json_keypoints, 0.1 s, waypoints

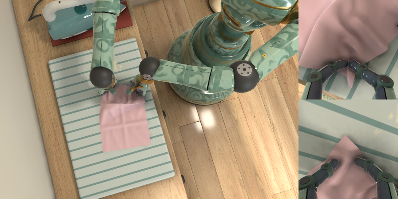R 487 -273 33, 0 0 -100, -92 38 0, 18, tips 0 -17 97, 0 12 97. L 451 -191 30, 32 -14 -94, -38 -92 0, 0, tips 0 6 94, 0 -5 94. Camera 584 -70 970, -14 -7 -99, -49 87 0
{"right": {"points": [486.6, -273.2, 152.9, 504.4, -280.2, 32.9, 469.1, -265.5, 32.9], "thumb": [0.0, -17.0, 96.9], "index": [0.0, 12.1, 97.2]}, "left": {"points": [412.7, -175.1, 142.7, 447.0, -200.6, 30.1, 454.7, -182.1, 30.1], "thumb": [0.0, 5.8, 93.7], "index": [0.0, -5.0, 94.1]}}

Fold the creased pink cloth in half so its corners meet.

{"right": {"points": [487.1, -273.3, 148.1, 496.0, -276.9, 28.0, 477.6, -269.2, 28.1], "thumb": [0.0, 1.2, 90.0], "index": [0.0, -8.9, 87.0]}, "left": {"points": [413.8, -174.4, 138.5, 447.9, -199.2, 25.8, 455.6, -180.8, 25.8], "thumb": [0.0, -3.7, 90.0], "index": [0.0, 7.2, 87.7]}}
